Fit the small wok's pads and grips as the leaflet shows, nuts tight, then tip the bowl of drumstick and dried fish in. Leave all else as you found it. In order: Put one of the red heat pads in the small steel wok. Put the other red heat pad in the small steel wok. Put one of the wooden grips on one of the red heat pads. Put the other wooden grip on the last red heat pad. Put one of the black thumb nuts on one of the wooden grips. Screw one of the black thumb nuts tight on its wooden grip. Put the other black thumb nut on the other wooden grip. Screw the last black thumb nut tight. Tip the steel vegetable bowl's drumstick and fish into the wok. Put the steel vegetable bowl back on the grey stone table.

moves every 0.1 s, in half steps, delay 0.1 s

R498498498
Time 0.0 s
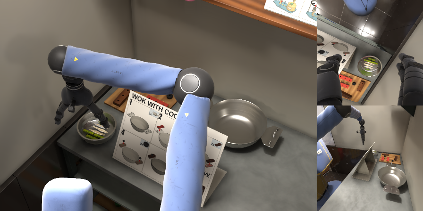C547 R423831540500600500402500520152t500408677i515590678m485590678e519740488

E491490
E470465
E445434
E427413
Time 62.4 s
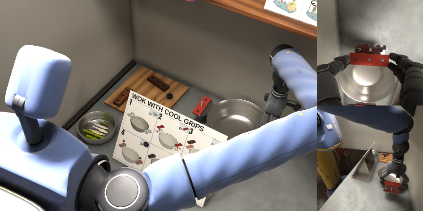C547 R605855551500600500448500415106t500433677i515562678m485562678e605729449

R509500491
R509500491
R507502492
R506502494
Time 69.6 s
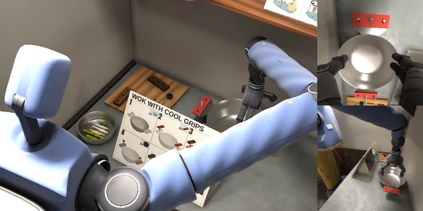C547 R581854564500600500447500415121t500427677i515571678m485571678e599728464

R438492537
R438494537
R435494536
R434496534
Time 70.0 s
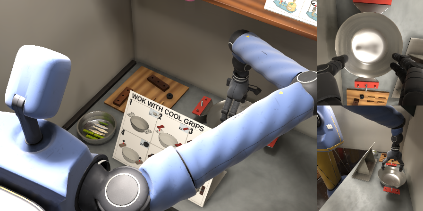C547 R570853571500600500448500415121t500427677i515571678m485571678e595728472

R434498534e472502548
R436498533
R438496532
R438496532
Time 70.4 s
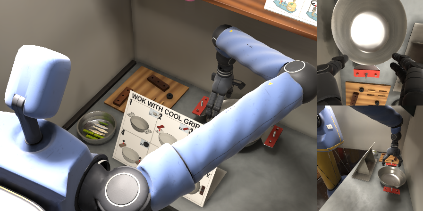C547 R554853580500600499448500415121t500427677i515571678m485571678e588729484

R439498534501498502500
R437500535
R434498534500500500500e463506548
R435498531e462502546
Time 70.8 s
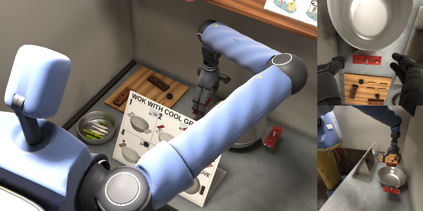C547 R541853588500600499448499415121t500427677i515571678m485571678e581730494

R433498532
R432502531
R433506528
R435508527
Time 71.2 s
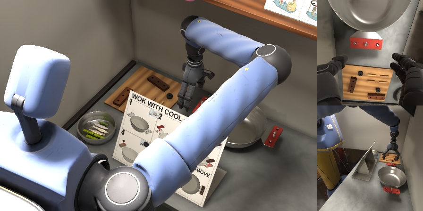C547 R526854595500600499448499415121t500427677i515571678m485571678e572731504

R434508525
R432510522
R432510522e458512539
R431510524e457510538
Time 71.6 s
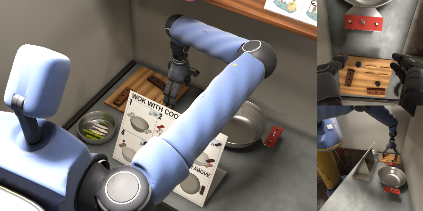C547 R512857601500600499448499415121t500427677i515571678m485571678e563734513

R429512525
R431514524
R431512524
R431512524
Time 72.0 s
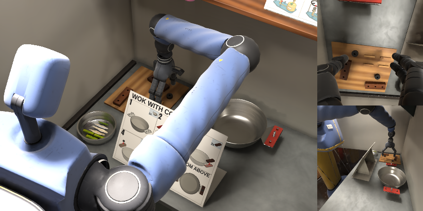C547 R499860606500600499448499415121t500427677i515571678m485571678e555736519

R433512523
R435512522
R434512521
R434512521e446512530
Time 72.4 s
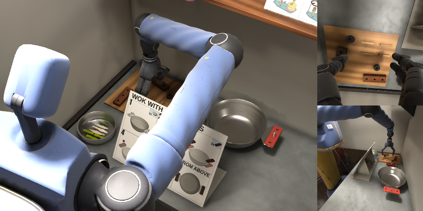C547 R485863611500600499448499415121t500427677i515571678m485571678e545740527

R433512519
R430512518
R430512518
R433512519
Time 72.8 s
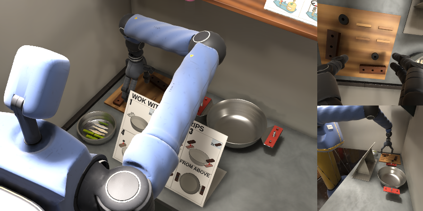C547 R468867617500600499448499415121t500427677i515571678m485571678e529743535

R434514518
R438518516
R452520513
R469518506
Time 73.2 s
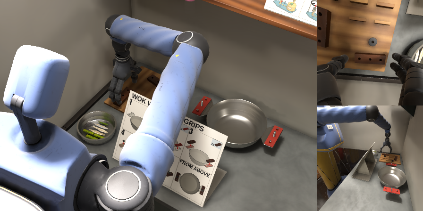C547 R456871621500600499448499415121t500427677i515571678m485571678e518748540

R485510502
R495502498
hold
hold
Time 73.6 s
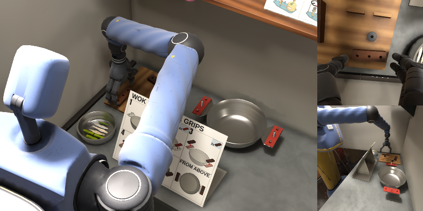C547 R454873621500600499448499415121t500427677i515571678m485571678e516749540

hold
R499500498
R500502500
R500504500
R500506500502498499500
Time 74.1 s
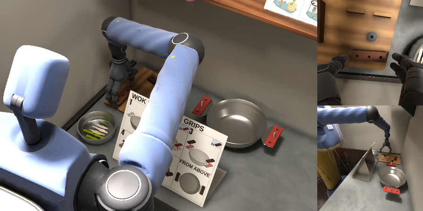C547 R454874621500600499448499415121t500427677i515571678m485571678e516750540

R501508502
R501508502
R500508500
R497510499
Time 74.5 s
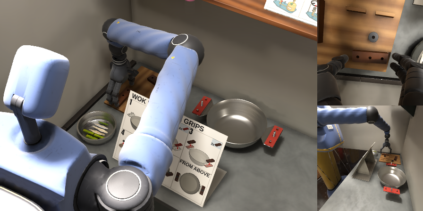C547 R454876621500600500449500414121t500427677i515571678m485571678e516751540

R497510499
R497510499
R499508498
R499508498
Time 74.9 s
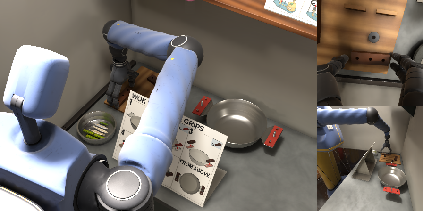C547 R454879622500600500449500414121t500427677i515571678m485571678e516753540

R499506498
hold
hold
hold
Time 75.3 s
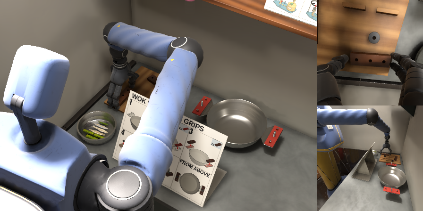C547 R455880622500600500449500414121t500427677i515571678m485571678e516754540

Rt500510500i500492500m500493500
Rt500514500i500488500m500488500
Ri500488500m500488500
Rt500499500i500499500m500501500
Ri500498501m500499501
Rt500503501i500496501m500497501
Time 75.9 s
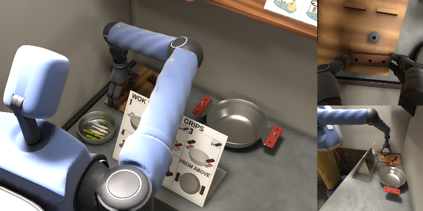C547 R455880622500600500449500414109t500433677i515564678m485565678e516754540

Rt500506501i500494501m500495501
Rm500495500
Rt500508500i500492500m500493500
hold
Rt500508500
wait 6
R499500498
hold
hold
R500488500
R500474500
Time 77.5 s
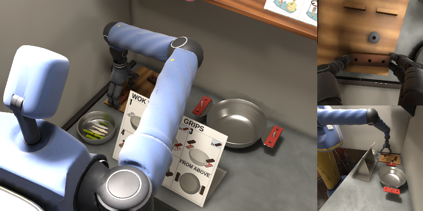C547 R455880621500600500449500414106t500434677i515563678m485562678e516754540

R505464497
R514460492e508474498
R525462491
R531468490
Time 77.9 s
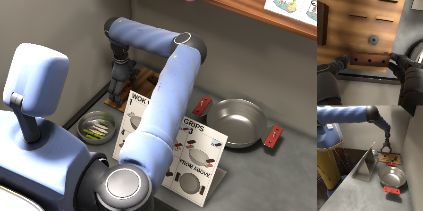C547 R457872621500600500449500414106t500434677i515563678m485562678e518749540

R536480487497500499500
R542480486
R544484485
R547484486
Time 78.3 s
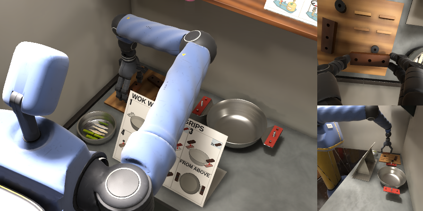C547 R466868618500600500449500414106t500434677i515563678m485562678e526745537

R549482485
R549482485500502500500
R546484484
R546484484
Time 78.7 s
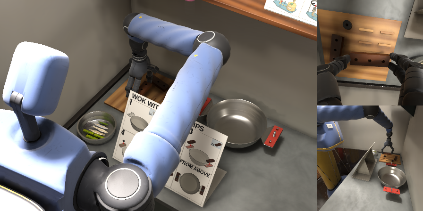C547 R477865615500600500448500415106t500434677i515563678m485562678e536742532

R544484485e531486481
R544484485
R546482484
R544480485
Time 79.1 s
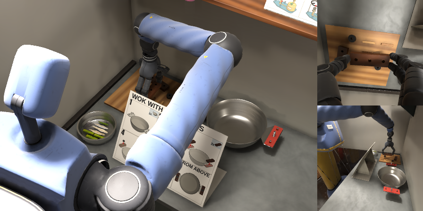C547 R488862611500600500448500415106t500434677i515563678m485562678e544739527

R546484484
R546482484
R547482486
R546482484
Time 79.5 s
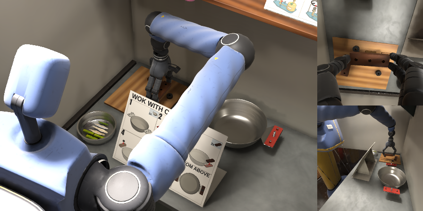C547 R500858608500600500448500415106t500434677i515563678m485562678e554735520

R548484483
R548484483
R548484483e525490479
R548484483e528488476
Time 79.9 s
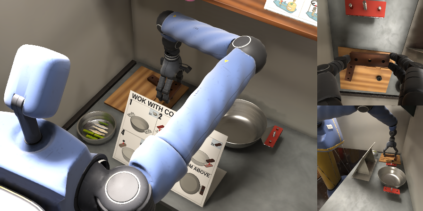C547 R511855604500600500448500415106t500434677i515563678m485562678e561733514

R545484482e528492476
R544486480e526494477
R546488479
R546490479
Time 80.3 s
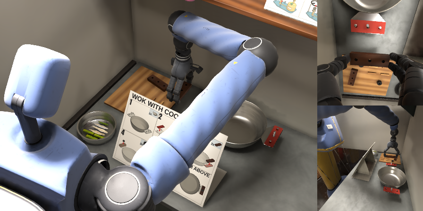C547 R520853600500600500448500414106t500434677i515563678m485562678e566730510

R545492478
R544494476
R541494475
R543494474499502498500
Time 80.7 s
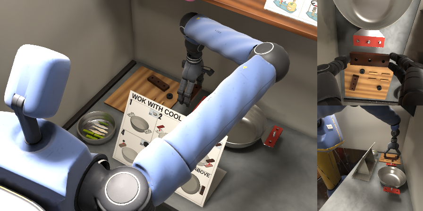C547 R532852595500600500448500415106t500434677i515563678m485562678e574729501

R543492474
R546492475
R544496476500500500500e525498470
R543498474e525500470
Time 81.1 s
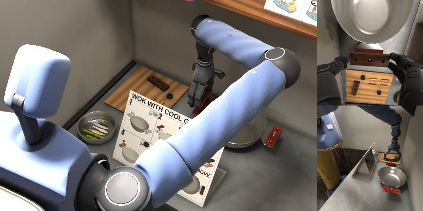C547 R541851590500600500447500415106t500434677i515563678m485562678e579729496

R543498474e525504470
R544496476e523502471
R543498474e521502472
R542496472e522502470
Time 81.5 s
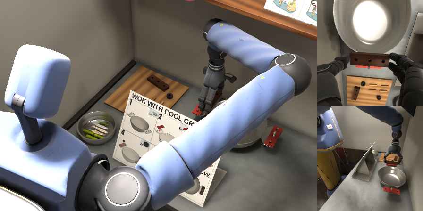C547 R551851584500600500447500415106t500434677i515563678m485562678e584728489

R542496472e522504470
R543496474e523502467
R542496472e520502471
R541496471e521504468
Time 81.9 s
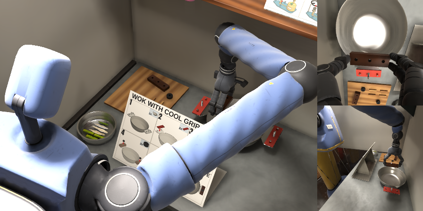C547 R561851578500600500447500415106t500434677i515563678m485562678e590728481

R541496471e519504469
R542498472e519506469
R540498473e517504472
R541498471e518504470
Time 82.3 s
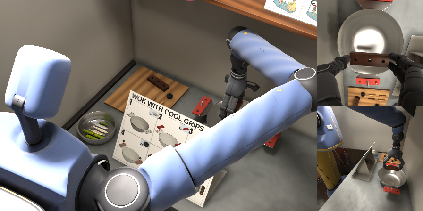C547 R572851571500600500447500415106t500434677i515563678m485562678e595727472

R543496470e518506467
R544496469e517504468
R543496470e514502472
R541498471e514502472
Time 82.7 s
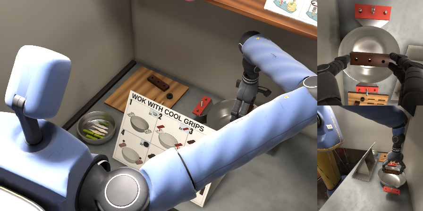C547 R581851565500600500447500415106t500434677i515563678m485562678e598727466

R541500471
R543500470
R543498470
R544496471
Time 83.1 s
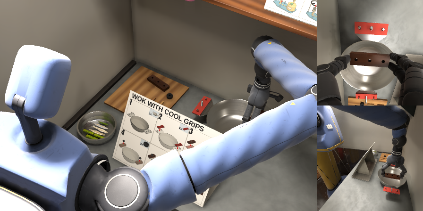C547 R592852558500600500447500415106t500434677i515563678m485562678e602728457

R542496472
R538496474
R531496478
R523496483
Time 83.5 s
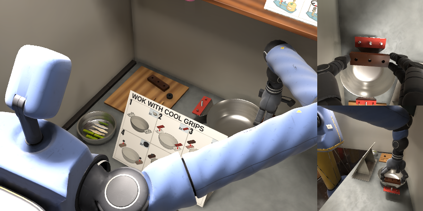C547 R601852553500600500447500415106t500434677i515563678m485562678e605728450

R511496491
hold
hold
hold
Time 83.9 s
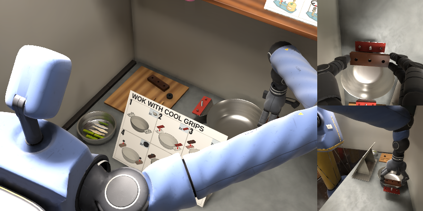C547 R603852552500600499447500415106t500434677i515563678m485562678e605729449

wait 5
R496494500
hold
hold
hold
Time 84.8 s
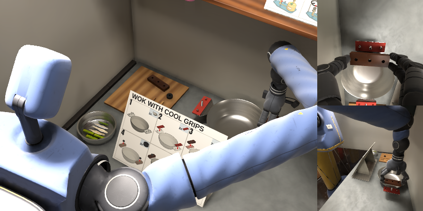C547 R603852552500600499447500415106t500434677i515563678m485562678e605728449

R501496497
R504498495
R507498492
R507498492
R509500491e501500497
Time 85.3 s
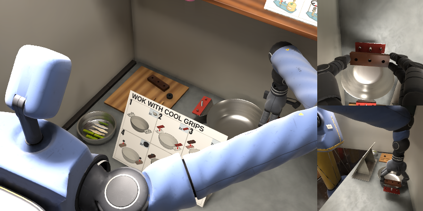C547 R604852551500600499447500415106t500434677i515563678m485562678e605729448

R509500491
R508500493502500499500
R508502493
R508502493
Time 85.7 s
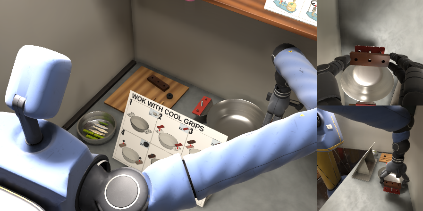C547 R606853549500600500447500415106t500434677i515563678m485562678e606728447

R508502493
R504504495
R501504497
hold
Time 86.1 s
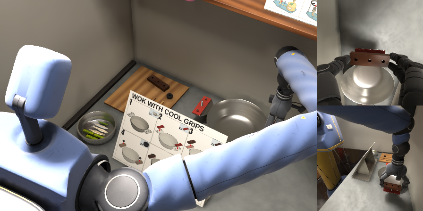C547 R608854548501600500447500415106t500434677i515563678m485562678e606729446

R497496499
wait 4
R497498499
R496500497
R496502497
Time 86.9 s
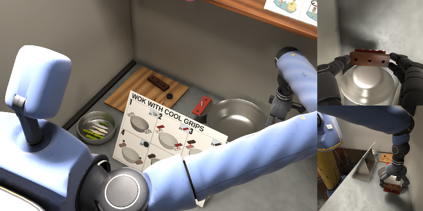C547 R609855548501600500447500415106t500434677i515563678m485562678e606730446

R497502499
hold
R497500499
R497500499
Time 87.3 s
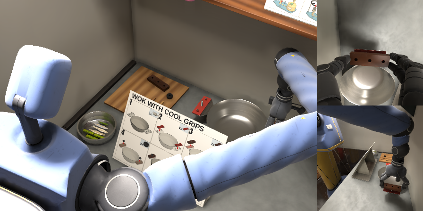C547 R609856548501600500447500415106t500434677i515563678m485562678e606730446

R497502499
R497504499
R497506499
R497506499
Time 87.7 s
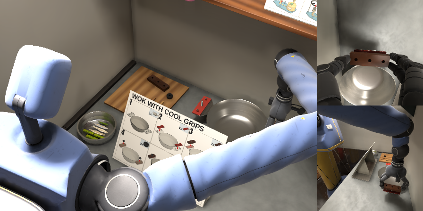C547 R609857548501600500447500415106t500434677i515563678m485562678e606731446

R497504499
R497504499
R497504499
R497502499
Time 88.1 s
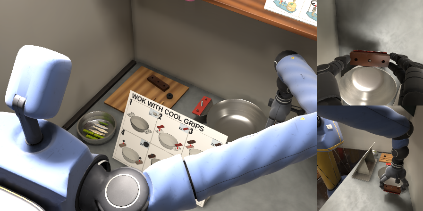C547 R609859548501600500447500415106t500434677i515563678m485562678e606732447

R497502499
R497502499
R497502499
R497500499
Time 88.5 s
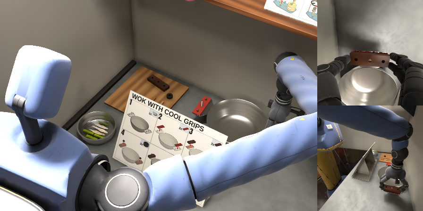C547 R609861548501600500447500415106t500434677i515563678m485562678e606733447

R497502499
R497502499
R497502499
hold
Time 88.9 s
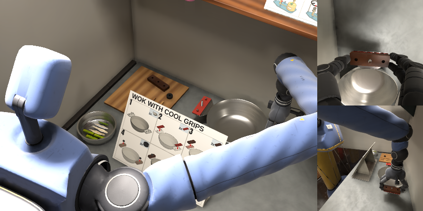C547 R609862548501600500447500415106t500434677i515563678m485562678e606733447

R497500499
hold
R499500498
hold
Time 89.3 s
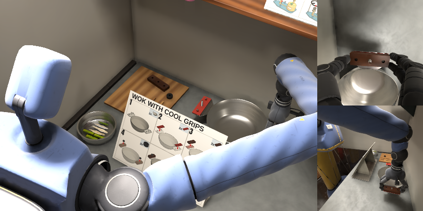C547 R609862548501600500447500415106t500435677i515563678m485563678e606734447

R497496499
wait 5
Rt500507501i500494500m500496500
Rt500503500i500498500m500498500
Rt500499500i500501500m500501500
Rt500498500i500502500m500502500
Rt500497500i500503500m500503500
Rt500496500i500504500m500504500
Rt500495500i500506500m500506500
hold
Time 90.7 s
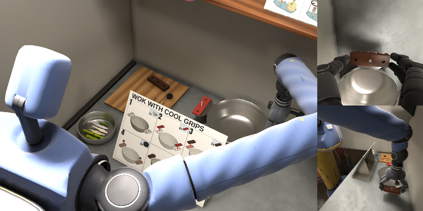C547 R609862548501600500447500415114t500430677i515567678m485567678e606734447

hold
hold
hold
hold
R496484500
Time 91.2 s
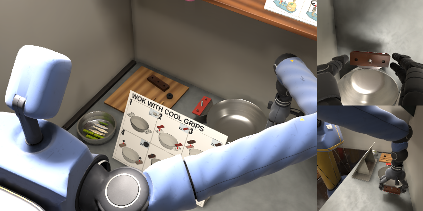C547 R609862548501600500447500415120t500428677i515571678m485570678e606734447

R492472502
R480468509500504500500
R468472516500508500500
R459476520500510500500
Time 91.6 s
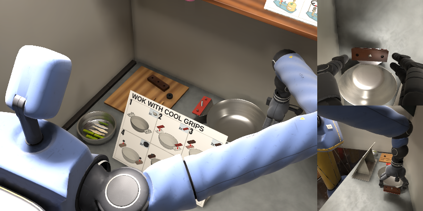C547 R605857550501600500445501417120t500428677i515571678m485570678e606732448

R455482522498514501500
R449486528498516501500
R446490530500516500500e486500537
R445494528500516500500
